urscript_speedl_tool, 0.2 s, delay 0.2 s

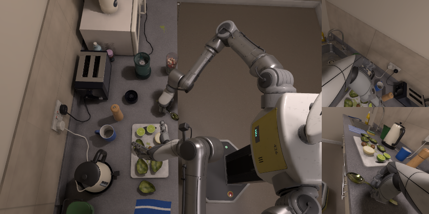R 86 1291 475, 12 99 -11, -69 0 -72, 9, tips 17 40 132, 25 66 135, 7 66 134, -11 43 71. L -14 776 189, -40 61 69, 73 -25 64, 104, tips 9 10 133, 25 -112 135, 6 -113 135, -11 -113 131. Camera 2219, 3 94 35, 100 -4 0

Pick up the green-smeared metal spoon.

speedl(in_tool([0.003, -0.001, -0.002, 0.00, 0.00, 0.00]), a=5) # right
rq_move(211) # right
set_thumb([-0.002, -0.019, 0.003]) # right
set_index([0.001, 0.010, 0.005]) # right
set_middle([0.001, 0.007, 0.002]) # right
set_ring([0.001, 0.000, 0.015]) # right
speedl(in_tool([0.000, 0.000, 0.000, 0.00, 0.00, 0.00]), a=5) # left
rq_move(0) # left
set_thumb([0.000, 0.000, 0.000]) # left
set_index([0.000, 0.000, 0.000]) # left
set_middle([0.000, 0.000, 0.000]) # left
set_ring([0.000, 0.000, 0.000]) # left
